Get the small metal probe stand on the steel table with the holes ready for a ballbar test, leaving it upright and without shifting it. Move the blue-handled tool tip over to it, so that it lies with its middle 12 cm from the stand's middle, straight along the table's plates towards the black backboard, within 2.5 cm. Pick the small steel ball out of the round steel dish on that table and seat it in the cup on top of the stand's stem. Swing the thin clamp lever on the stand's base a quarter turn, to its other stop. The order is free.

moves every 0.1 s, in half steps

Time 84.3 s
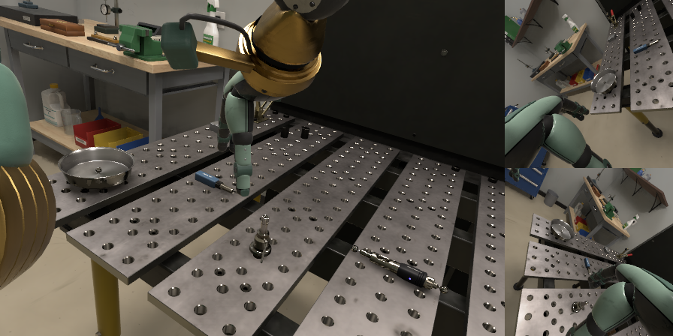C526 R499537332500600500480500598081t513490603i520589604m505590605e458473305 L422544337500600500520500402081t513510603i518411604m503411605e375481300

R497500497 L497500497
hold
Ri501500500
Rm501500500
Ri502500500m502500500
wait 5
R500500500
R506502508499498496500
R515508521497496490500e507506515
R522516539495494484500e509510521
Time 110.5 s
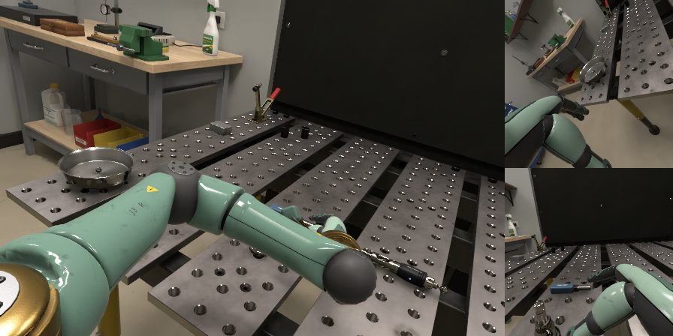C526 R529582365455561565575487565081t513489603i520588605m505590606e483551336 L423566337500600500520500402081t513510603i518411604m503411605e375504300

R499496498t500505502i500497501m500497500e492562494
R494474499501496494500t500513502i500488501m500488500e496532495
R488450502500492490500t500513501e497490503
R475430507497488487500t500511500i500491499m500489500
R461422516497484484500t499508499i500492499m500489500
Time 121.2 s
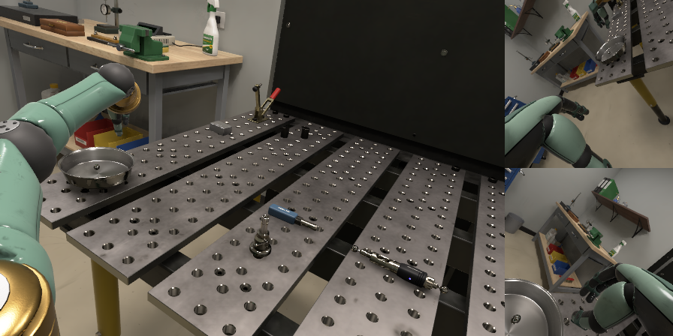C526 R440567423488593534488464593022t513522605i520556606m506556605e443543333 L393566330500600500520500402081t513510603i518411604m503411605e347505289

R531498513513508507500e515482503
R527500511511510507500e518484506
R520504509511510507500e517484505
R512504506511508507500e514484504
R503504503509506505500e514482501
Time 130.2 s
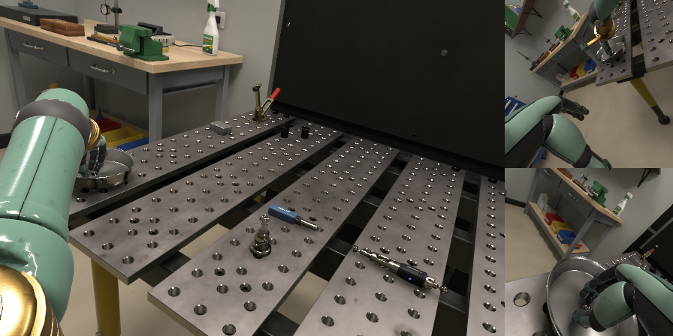C526 R425590413484598512518491598018t513524605i520555606m506554605e451537335 L393566330500600500520500402081t513510603i518411604m503411605e347505289

R502500493499492496500
R502500490500484490500
R502500490500480487500
R505500491499476486500
R505500491499476486500
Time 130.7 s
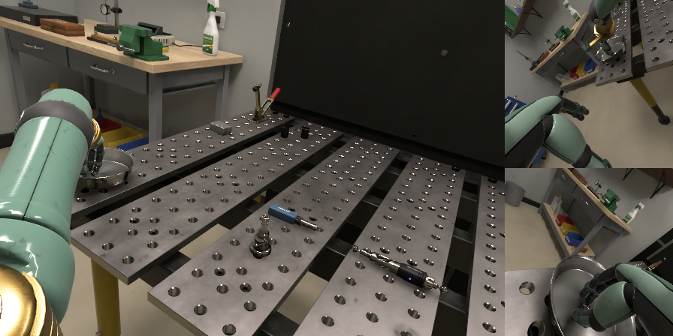C526 R425590412492599509503491600017t513525604i520555606m506554605e452537335 L393566330500600500520500402081t513510603i518411604m503411605e347505289

R505500491500476487500
R504502489500482490500t499500500
R502502490499488493500
R502504493499492496500t499499500
hold
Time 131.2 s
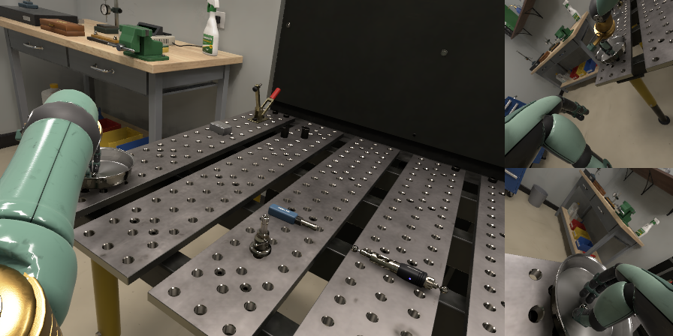C526 R426590412499600508487492599016t513526604i520555606m506554605e454538336 L393566330500600500520500402081t513510603i518411604m503411605e347505289

Rt499498500
hold
Rt499502500i500495499m500496500
Ri500494500m500495500
Rt499503501i500494500m500495500
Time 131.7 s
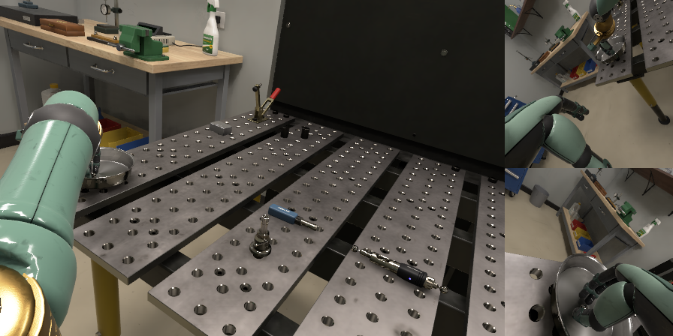C526 R426590411499600507487493599012t513526604i520551605m506552605e454538336 L393566330500600500520500402081t513510603i518411604m503411605e347505289

Rt499503500i500495500m500495500
Rt499504500i500494500m500495500
Rt499500500i500494500m499500500
Rt499503499i500499499m499498499
Rt500507498i499499498m499496498
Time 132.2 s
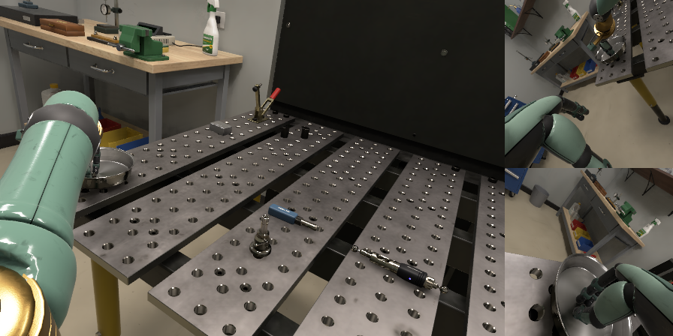C526 R426590411499600507487493599006t513528605i520543606m505549606e454538336 L393566330500600500520500402081t513510603i518411604m503411605e347505289

Rm500496498
Ri500499499m500495498
Ri500499500
hold
hold
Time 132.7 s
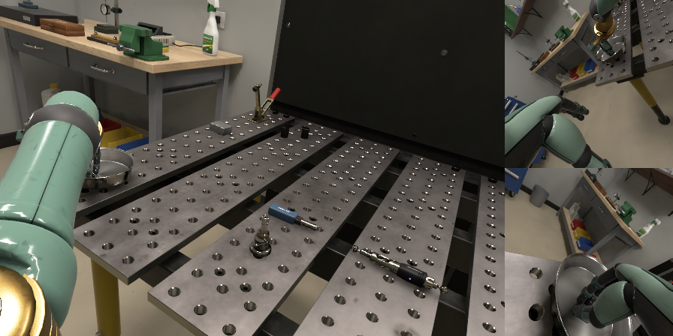C526 R426590411499600507487493599003t514529604i519543604m505548605e454538336 L393566330500600500520500402081t513510603i518411604m503411605e347505289

R502500496
hold
hold
R502500493
Rt498505499
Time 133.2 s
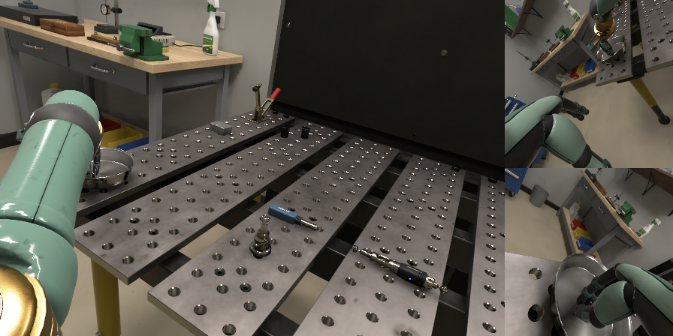C526 R426590412499600507487493599003t514530604i519542604m505548606e454538336 L393566330500600500520500402081t513510603i518411604m503411605e347505289

Rt499502499m500498499
Rt500499500m500501500
Rt500498500i500502500m500502500
Rt500497500i500504500m500503500
Rt500495500i500505500m500504500
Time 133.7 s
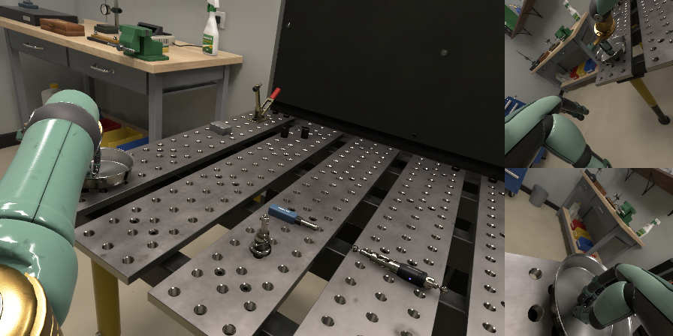C526 R426590412499600507487493599008t514528604i519545604m505551606e454538336 L393566330500600500520500402081t513510603i518411604m503411605e347505289

Rt500492500i500510501m500506500
Rt499491500i501510501
Rt499492501
Rt498494500
Ri500502500
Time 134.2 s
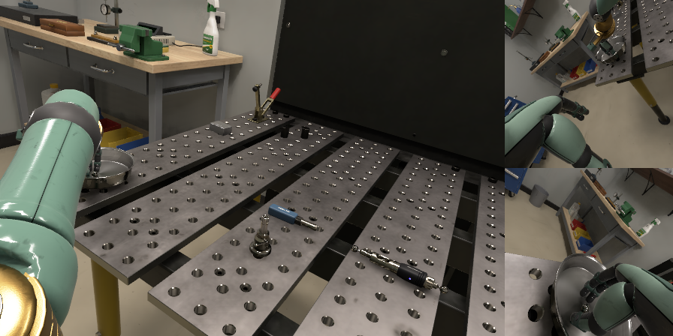C526 R426590412499600507487493599023t513520604i520555605m505556606e454538336 L393566330500600500520500402081t513510603i518411604m503411605e347505289

R505502493
R508502494
R511500494t499498501
R511500494t499499501
R509500495
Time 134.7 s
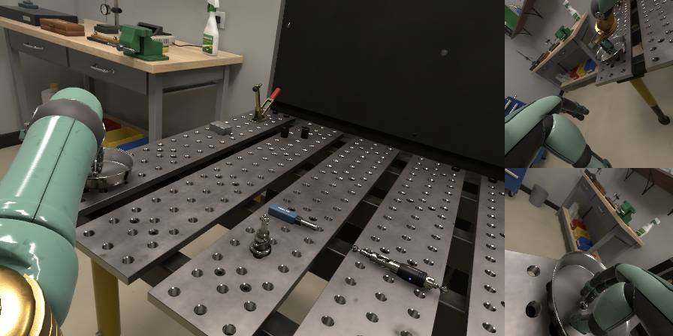C526 R428590411499600507487493599026t513518604i520556605m505556606e455537336 L393566330500600500520500402081t513510603i518411604m503411605e347505289

Rt499500500
R503502495t499501500
hold
Rt499502500
hold
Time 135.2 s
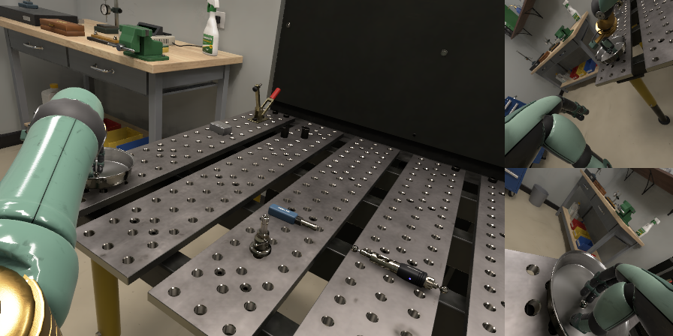C526 R428590411499600507487493599025t512519605i520556605m505556606e455536336 L393566330500600500520500402081t513510603i518411604m503411605e347505289

hold
Rt500502500
hold
Rt500502500
Rt500502500
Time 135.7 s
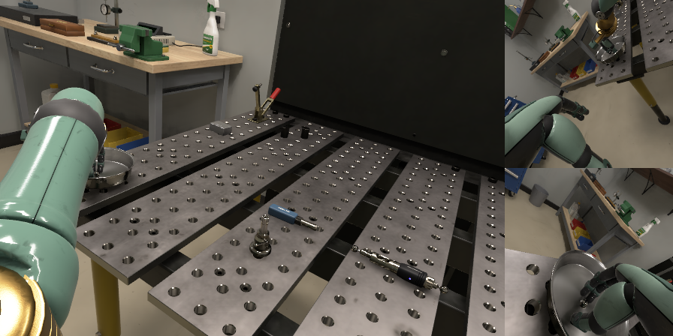C526 R428590411499600507487493599024t513520605i520556605m505556606e455536336 L393566330500600500519500402081t513510603i518411604m503411605e347505289

hold
hold
Rt500502500
hold
hold
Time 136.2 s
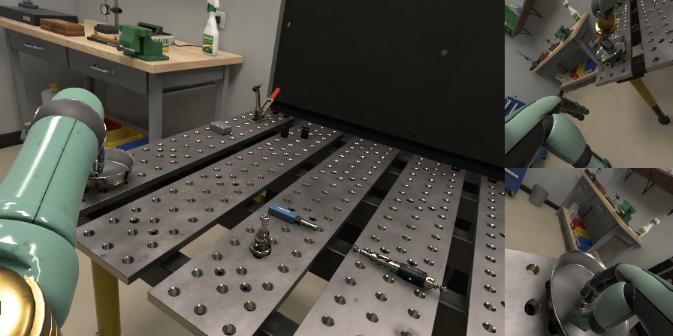C526 R428590411499600507487493599023t513521605i520556605m505556606e455537336 L393566330500600500520500402081t513510603i518411604m503411605e347505289

hold
hold
hold
hold
hold
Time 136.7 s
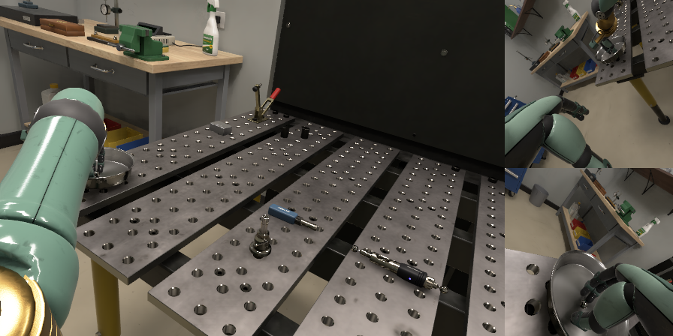C526 R428590411499600507487493599023t513521605i520556605m505556606e455537336 L393566330500600500520500402081t513510603i518411604m503411605e347505289

R503502500
R505500503503500500500t500504499i500497500m500497499
Rt500505499i500499500
R502502496t500507499i500498500m500496499
hold
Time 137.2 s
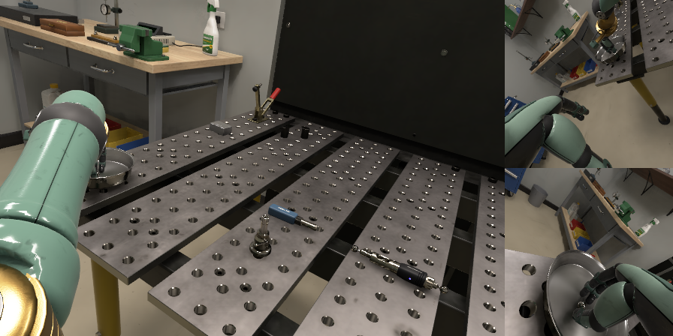C526 R428590413499600508487492599015t513526604i520555605m505553605e455538336 L393566330500600500520500402081t513510603i518411604m503411605e347505289

Rt501504499m500498499
R503502495t500497501m500501501
R503502495t500500501i500497500m500497501
R502502493t499501501i500496500
Rt499502501i500496500m500495500
